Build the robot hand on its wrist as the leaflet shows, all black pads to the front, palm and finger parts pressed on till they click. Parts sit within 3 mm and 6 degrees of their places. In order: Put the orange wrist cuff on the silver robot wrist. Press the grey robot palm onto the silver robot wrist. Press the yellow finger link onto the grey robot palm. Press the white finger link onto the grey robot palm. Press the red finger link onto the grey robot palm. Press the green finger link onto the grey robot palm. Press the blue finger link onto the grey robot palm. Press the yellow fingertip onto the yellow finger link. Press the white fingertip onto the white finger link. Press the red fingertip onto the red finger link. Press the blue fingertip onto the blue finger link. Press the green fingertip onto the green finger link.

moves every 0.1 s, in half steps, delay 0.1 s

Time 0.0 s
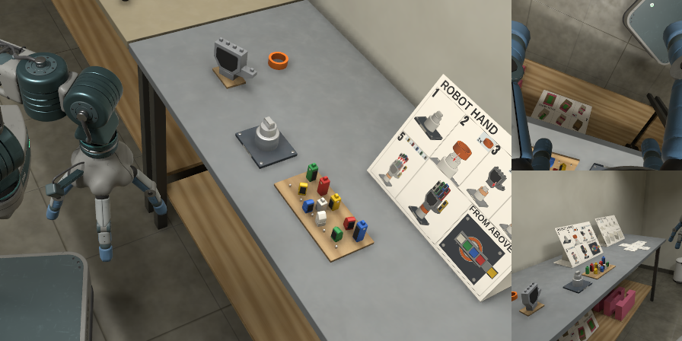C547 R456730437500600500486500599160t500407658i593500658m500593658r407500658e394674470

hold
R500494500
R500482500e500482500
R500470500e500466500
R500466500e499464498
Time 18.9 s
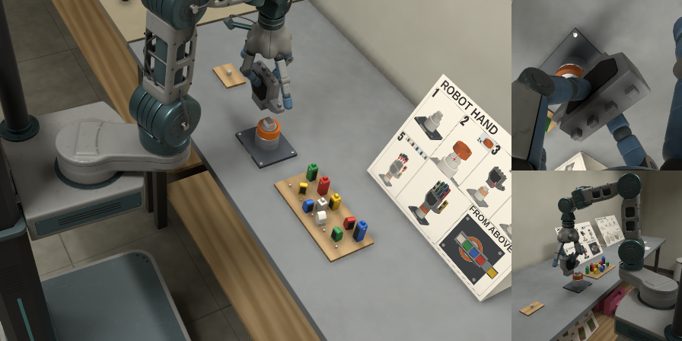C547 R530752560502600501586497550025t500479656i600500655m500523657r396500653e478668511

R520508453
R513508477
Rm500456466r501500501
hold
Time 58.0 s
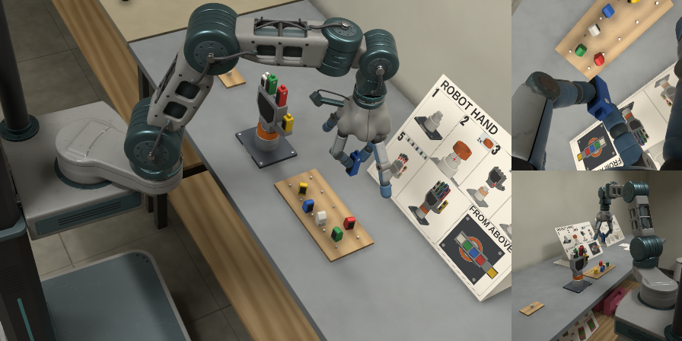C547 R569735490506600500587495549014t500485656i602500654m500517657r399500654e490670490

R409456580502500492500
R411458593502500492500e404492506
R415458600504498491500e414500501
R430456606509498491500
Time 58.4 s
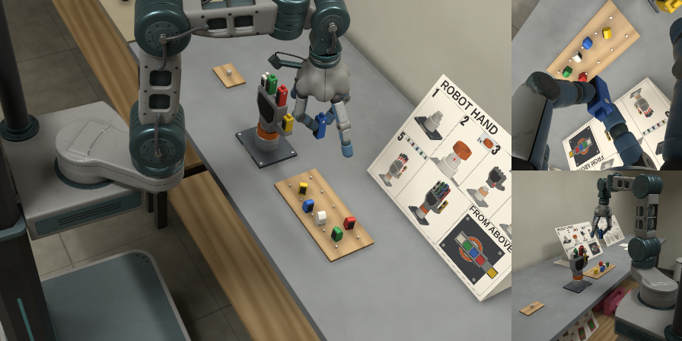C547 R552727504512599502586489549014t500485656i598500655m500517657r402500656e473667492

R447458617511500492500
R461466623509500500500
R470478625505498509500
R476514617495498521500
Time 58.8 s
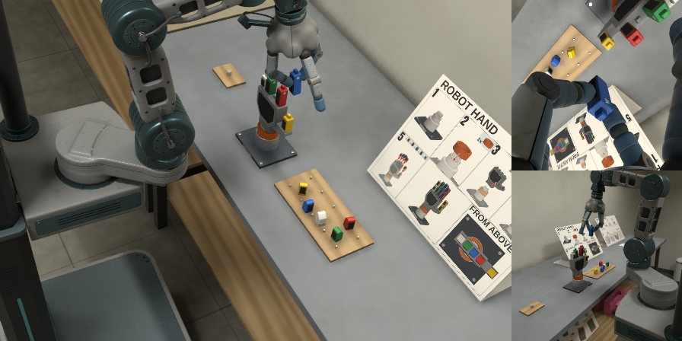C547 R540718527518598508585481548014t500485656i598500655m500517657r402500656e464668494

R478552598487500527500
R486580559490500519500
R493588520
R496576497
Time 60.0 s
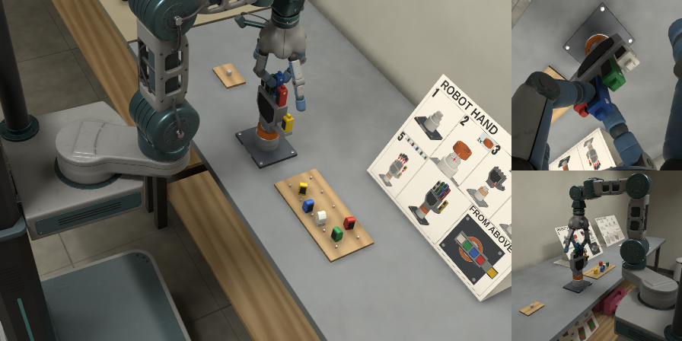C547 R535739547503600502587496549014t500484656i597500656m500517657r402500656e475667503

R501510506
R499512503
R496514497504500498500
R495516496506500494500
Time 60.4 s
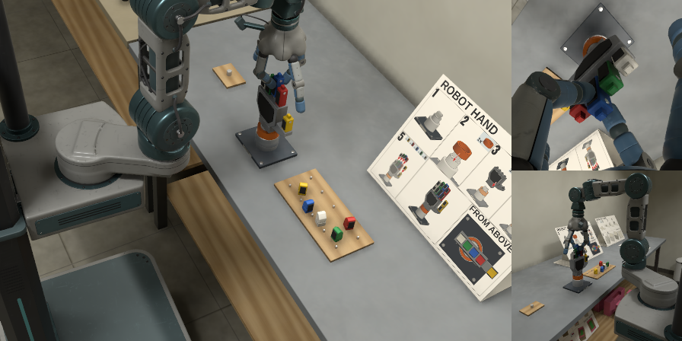C547 R535741548503600502587496549014t500484656i597500656m500517657r402500656e475667504

R497522495504500495500
R498526496502500499500
R499528498t500528482m500457466
hold
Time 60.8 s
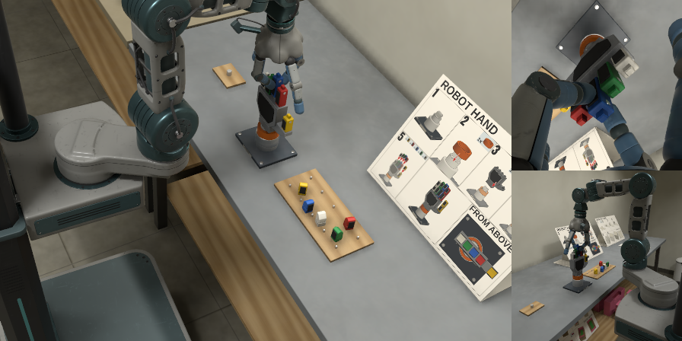C547 R534742548507600506587491549013t500485655i597500656m500518656r402500656e473667501

hold
R502518499
R502508499
R502502499
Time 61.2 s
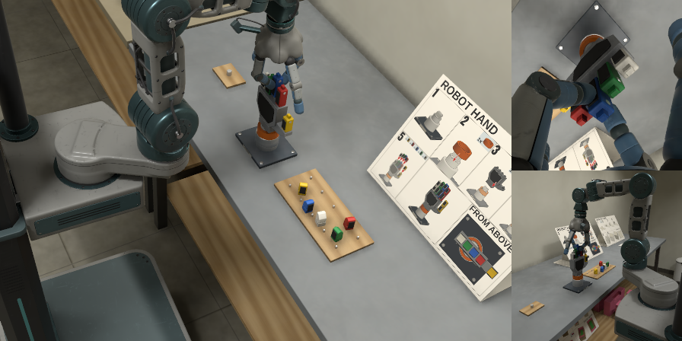C547 R534742547507600506587491549013t500485655i597500656m500518657r402500656e473668501

R500496500
R500494500
R500496500
hold
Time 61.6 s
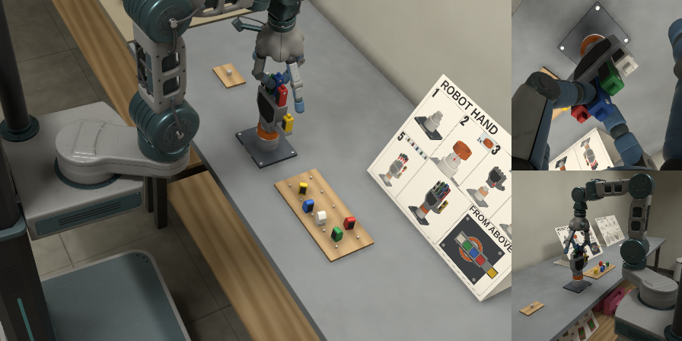C547 R534741547506600505587492549014t500485656i597500656m500518657r402500656e473668502

hold
R501500497
hold
R501502497
R499506498
R497512499
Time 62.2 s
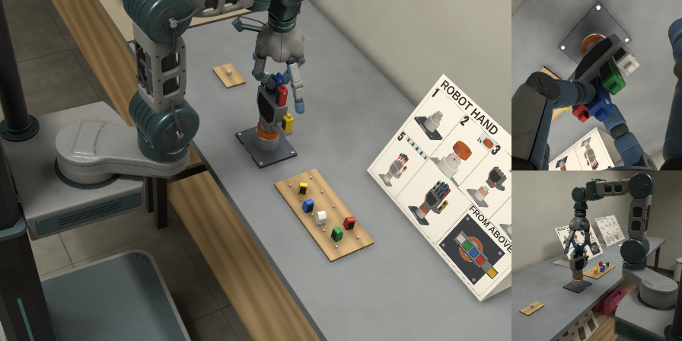C547 R535741547506600505587492549014t500485656i597500656m500518657r402500656e473668502

R497516499502500499500
R500516500
R500514500
hold
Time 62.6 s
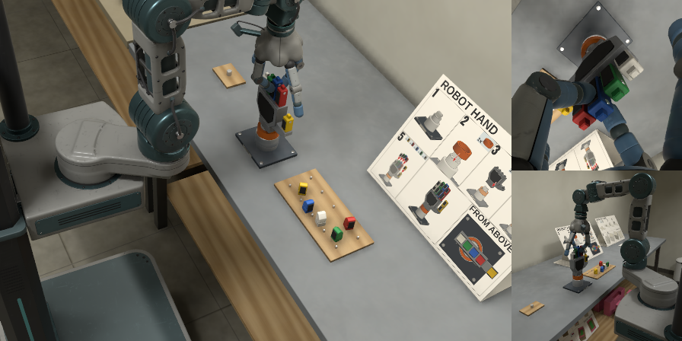C547 R534744547507600506587491549014t500485655i597500656m500518657r402500656e472667501

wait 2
R500506500t500515492m500476486
R500502500t500499500m500499500
R500500500t500498500m500502500
R502494499t500496500m500504500
R503470494t500496500
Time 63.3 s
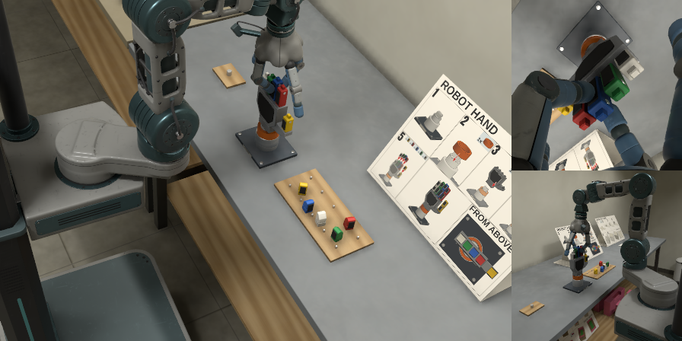C547 R534744547506600506587491549018t500483656i597500656m500520657r402500656e472668501

R508446482501494502500i502500499m500503500r498500499
R528454451503474505500t500497501i510500495m500502500r490500495
R548484420505454509500t500497501i515500492r485500491
R558520401506442511500t500497501i515500491m500501500r482500488
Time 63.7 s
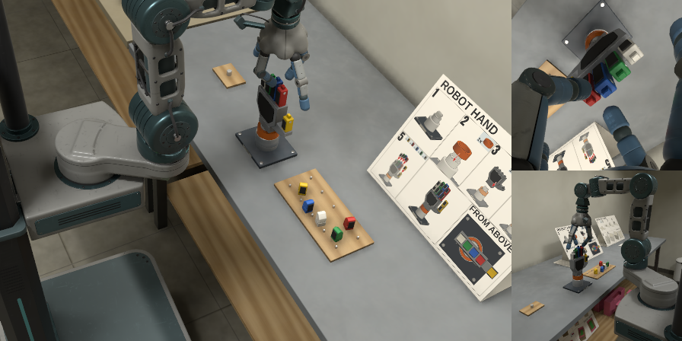C547 R537735542505600507583492556025t500479656i600500654m500524657r400500655e473667500

R557548399505438513500t500497501i514500490m500501500r484500488
R551570409503438514500i512500491r488500491
R548586420500440513500i509500493r493500494
R538598436499440512500i506500495r496500497
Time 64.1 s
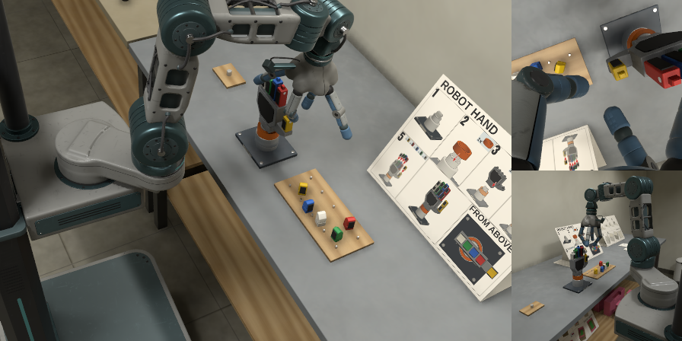C547 R548744522491599510551496586030t500476657i618500643m500524657r380500642e488669494

R529606453498444510500
R518604470497458506500
R509594484497474504500e540532499
R505574493
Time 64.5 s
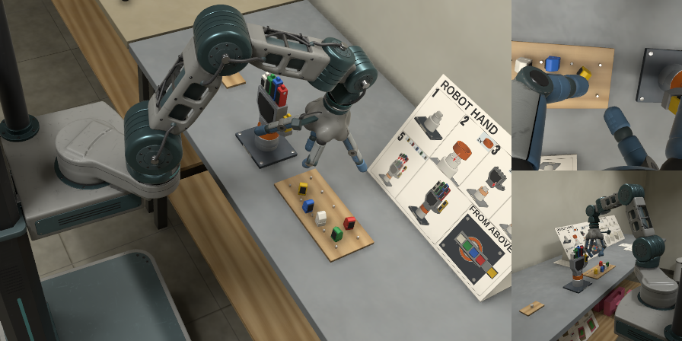C547 R555768511479598504512499599030t500475657i624500638m500525657r376500638e505678492

R503556496
R500530500
R498510501
R500500500499500498500
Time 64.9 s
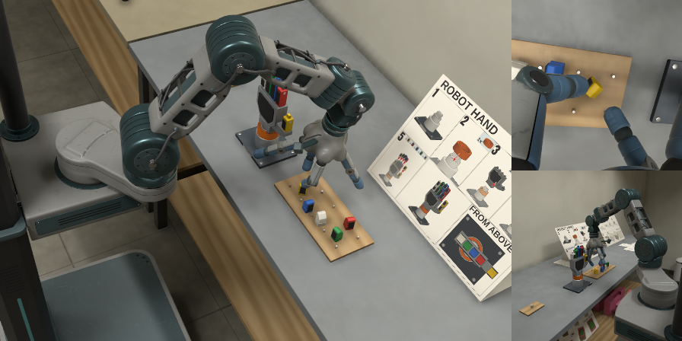C547 R555778510479598503510500599030t500475657i624500638m500525657r376500638e507680492

hold
hold
R500516504
R499534507
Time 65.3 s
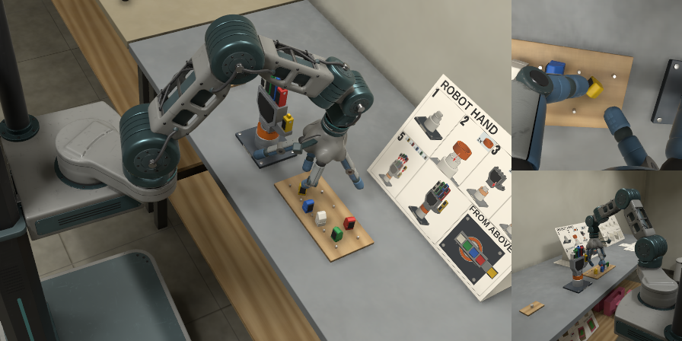C547 R555778510479598502510500600030t500475657i624500638m500525657r376500638e507680492

R499542507
R499540503
R498534501
R500526500
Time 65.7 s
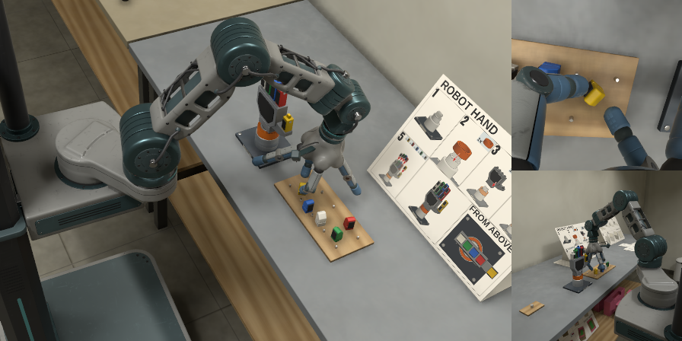C547 R555785511479598502510500600030t500475657i624500638m500525657r376500638e510683494

R500514500
hold
hold
hold
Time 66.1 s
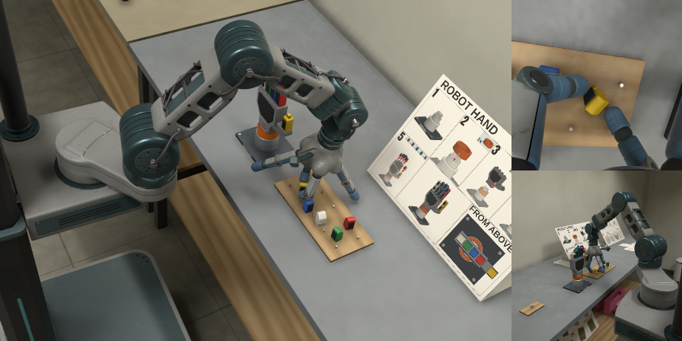C547 R555789511479598502510500600030t500475657i624500638m500525657r376500638e512684494

R500500500t500511500m500489500
R500502500t500507497i499500501m500489496r501500501
R498500501t500504500i500500499m500497500r500500499
Rt500505498i500500499m500493497r500500499
Rt500517492i497500503m500477487r503500503
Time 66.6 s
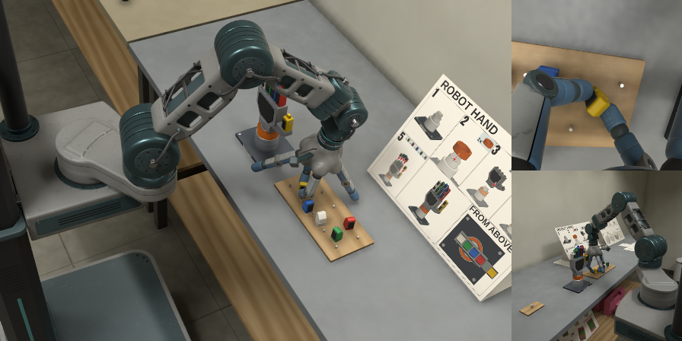C547 R555789511479598502510500600019t500481657i623500639m500519657r377500639e512684494

R500498500t500527483i495500504m500462473r505500504
Rt500529480i493500505m500458466r507500505
Ri493500505r507500505
Rt500527482i493500505r507500505
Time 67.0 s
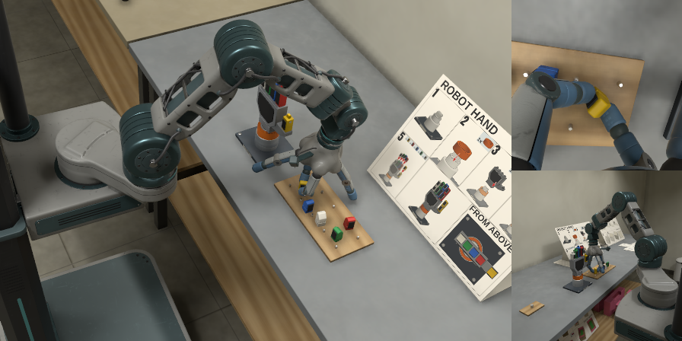C547 R555789511479598502510500600013t500485656i618500643m500517656r383500643e512684494

Rt500525484i510500492r490500492
hold
hold
hold
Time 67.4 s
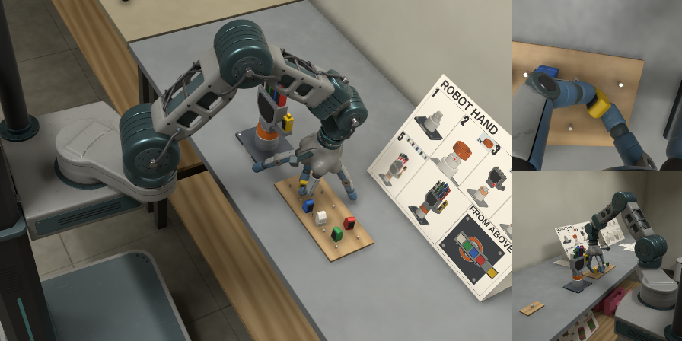C547 R555789511479598502510500600013t500485656i623500639m500517656r377500639e512684494

hold
Ri501500499r499500499
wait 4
R500474500
R498444501
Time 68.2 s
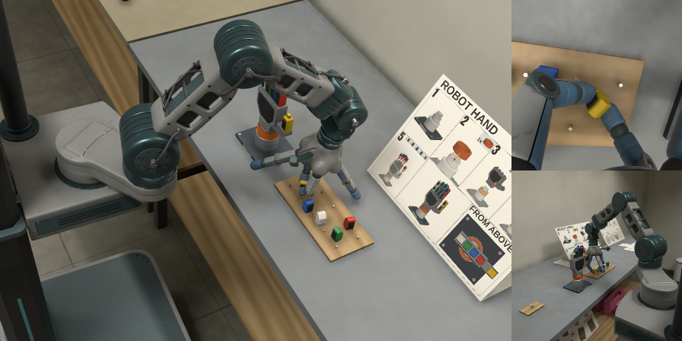C547 R555787511479598502510500600013t500485656i627500635m500517656r373500636e511683494

R496410505500512500500
R493390508500526500500
R494382514502548499500
R490384524503566501500
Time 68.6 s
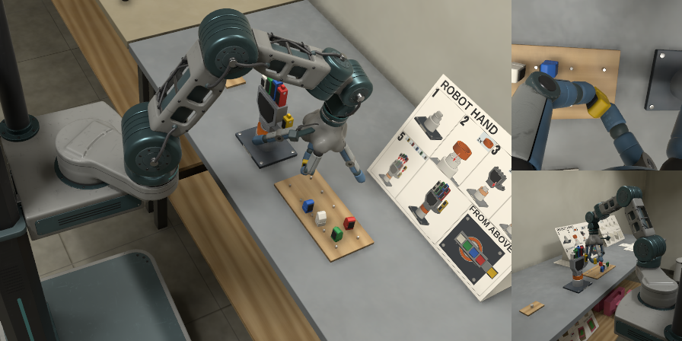C547 R554769513481598505523500597013t500485656i627500635m500517656r373500635e504678493

R479392541503576501500
R468404558503578501500
R459430572503572501500
R460462574504562503500
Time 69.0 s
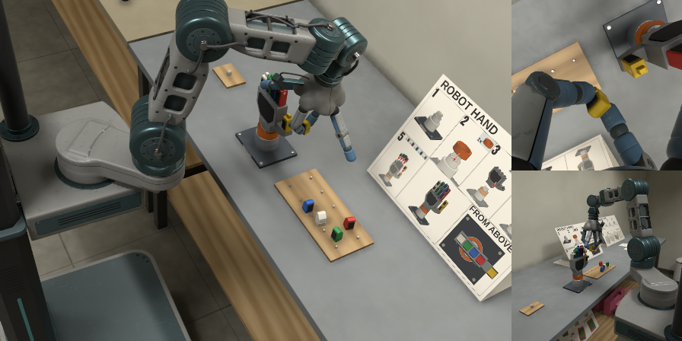C547 R549747522488598515570498571013t500485656i627500635m500517656r373500635e493671494

R469496560504544503500
R478518539503526501500
R490518519503512501500
R497508506
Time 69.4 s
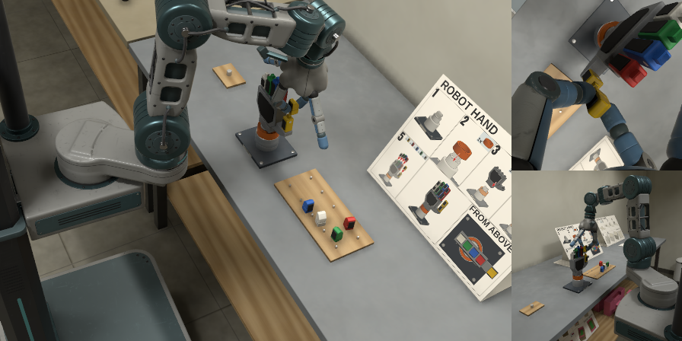C547 R543746533493598519587497549013t500485656i627500635m500517656r373500635e484668499

hold
hold
hold
R496504500e495500491
R489508501
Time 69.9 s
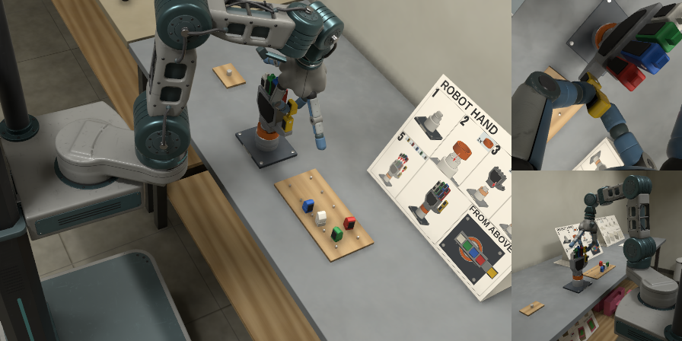C547 R543747533492598520587497548013t500485656i627500635m500517656r373500635e484668498

R490510498
R496512500
R498516501501500497500
R498518501502500495500
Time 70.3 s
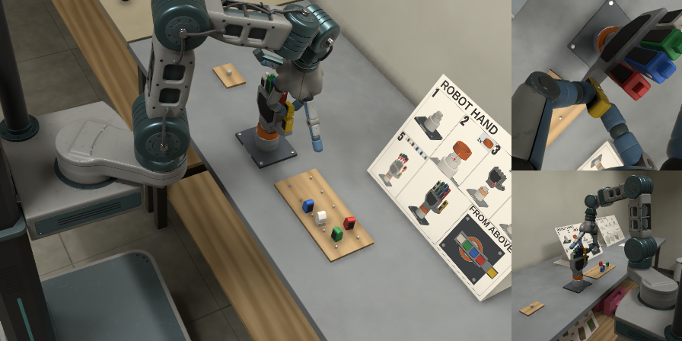C547 R542749533492598520587497548013t500485656i627500635m500517656r373500635e483668498

R498524501
R500528500
hold
Ri501500499r499500499
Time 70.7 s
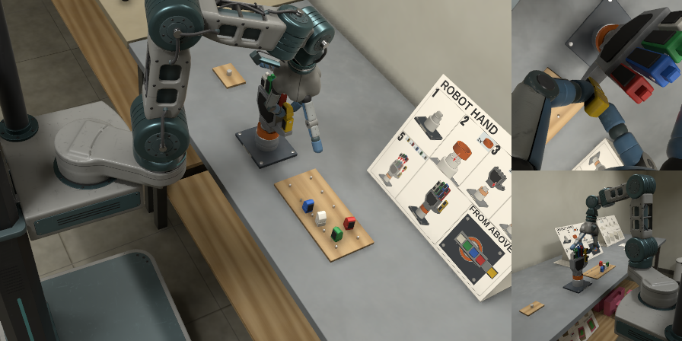C547 R542750533496598521587493549013t500482656i627500635m500514654r373500635e481668497

R500524500
hold
hold
hold
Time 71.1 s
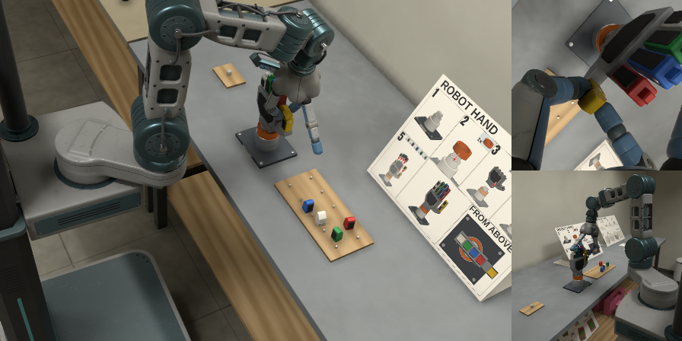C547 R542751533496598521587493549013t500478658i627500635m500510650r373500635e481668497

hold
hold
hold
R497506499
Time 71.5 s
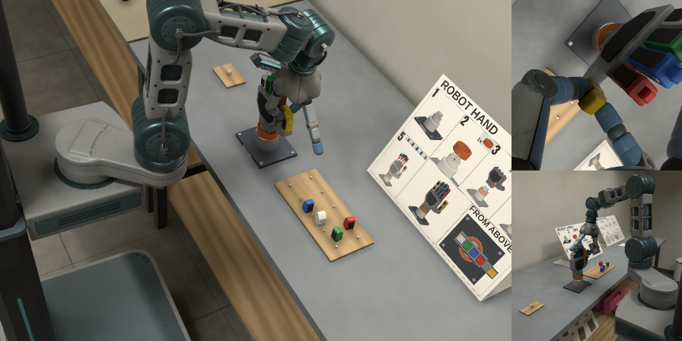C547 R542751534496598521587493549013t500479658i627500635m500510650r373500635e481668497

R496498500
R496492500
R494488501
R496488500
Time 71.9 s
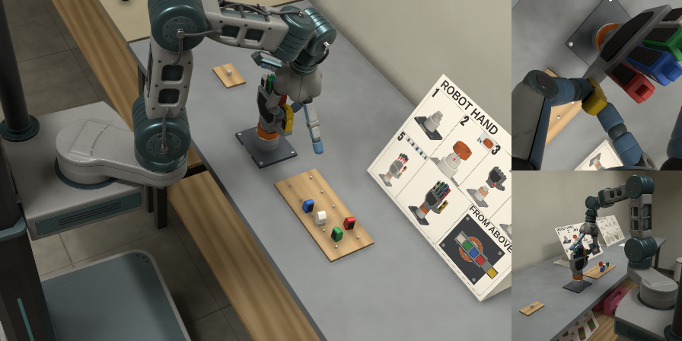C547 R542750534495598521587494548013t500481657i627500635m500513653r373500635e481668497

hold
hold
hold
hold
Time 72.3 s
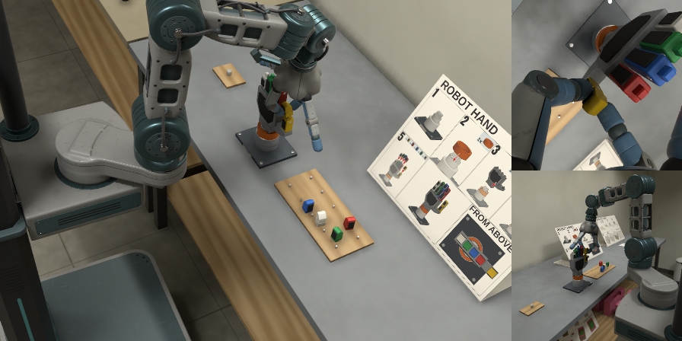C547 R541749534495598521587494548013t500481657i627500635m500513653r373500635e481668497

R505498504493498513500
R510496506487496523500
R515498508486496528500
R512498505486496525500
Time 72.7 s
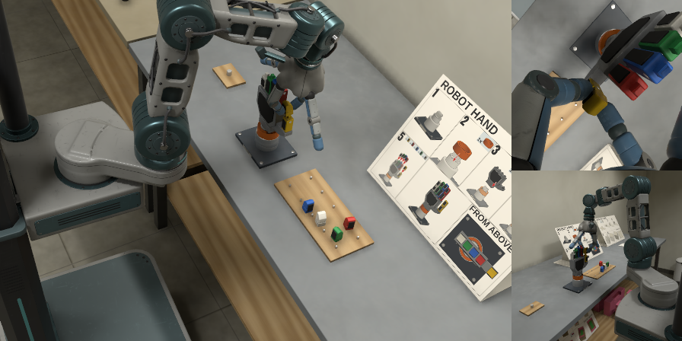C547 R542748534487598516587503550013t500481657i627500635m500513653r373500635e487669500

R506500499491498516500
hold
hold
hold
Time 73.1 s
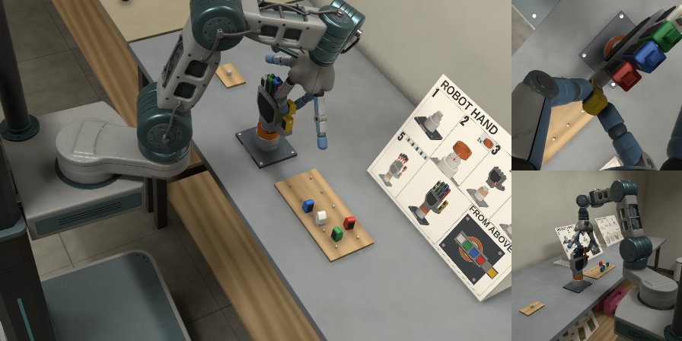C547 R543748534475596510585517550013t500481657i627500635m500513653r373500635e499672505

hold
R498502501500498500500
R498504501500496500500
R500506500
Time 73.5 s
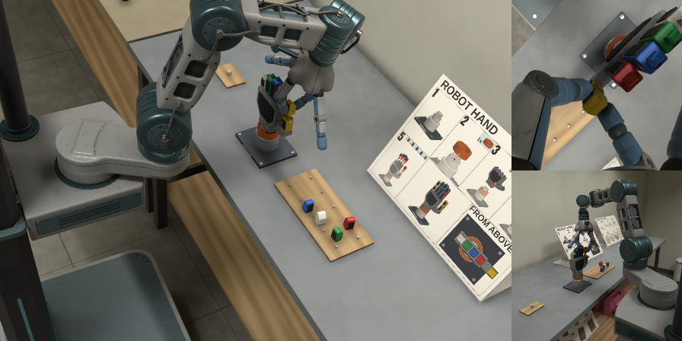C547 R543748534475596509584517551013t500481657i627500635m500513653r373500635e499672505

R500508500
R500512500
R500516500
R500518500
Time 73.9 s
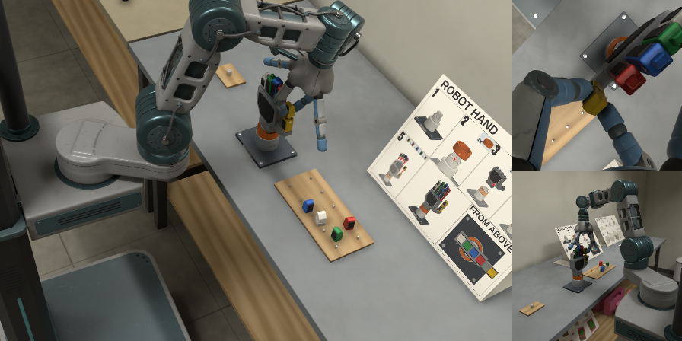C547 R543750534474596509584517552013t500481657i627500635m500513653r373500635e498672504

R500520500
hold
hold
hold
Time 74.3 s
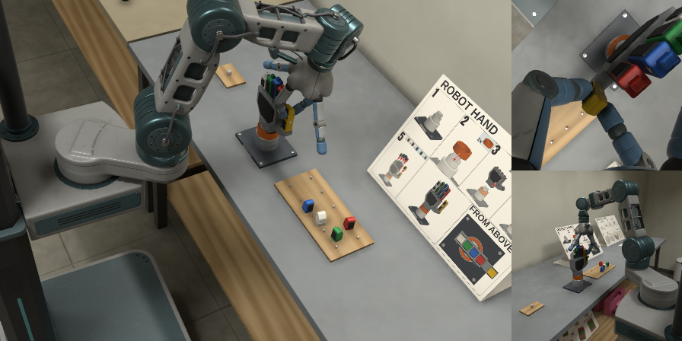C547 R543752534475596509584517552013t500480658i627500635m500513653r373500635e498672504

Rt500516492m500479487
R500506500t500501500m500501500
R501504502t500498500m500502500
R499502503t500496500m500504500
R498500501
R499492498
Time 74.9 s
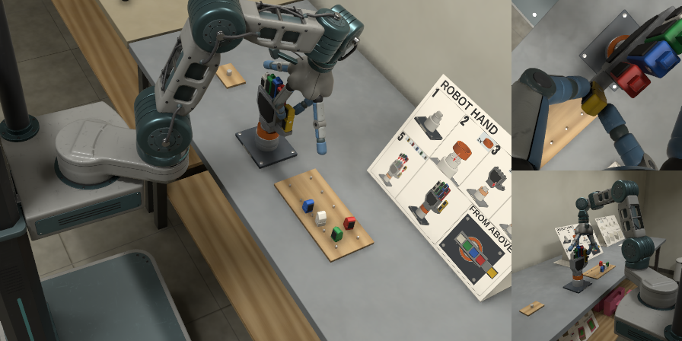C547 R543752534474596509584517552021t500476658i627500635m500516653r373500635e498672504

R504472491500506500500
R509456479499518498500t500499500m500501501
R516478462498542496500i498500502m500504502r502500502
R522510443496564493500m500505503
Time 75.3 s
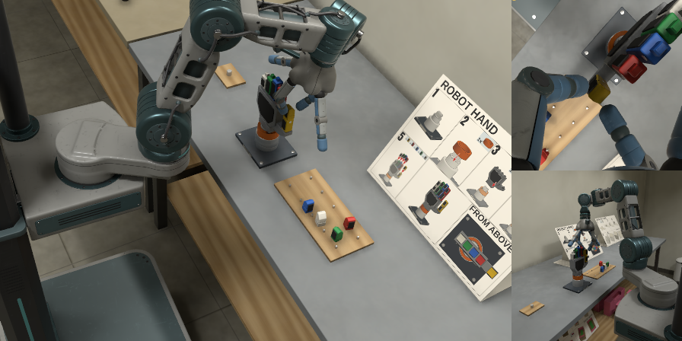C547 R545746530478597512591516538024t500475658i627500635m500518654r373500635e497672503

R526534434494576492500i497500503m500506503r503500503
R529542435491580491500
R528546437489580492500
R526546434488582495500m500502501
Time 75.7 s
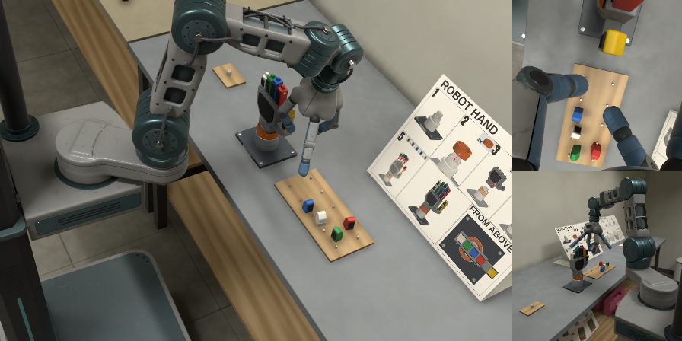C547 R551753519489598516599513490030t500475658i625500638m500523657r375500638e491670498

R524544435488582495500
R526544438486582496500
R527546440487580498500
R529548439487580500500e527508495
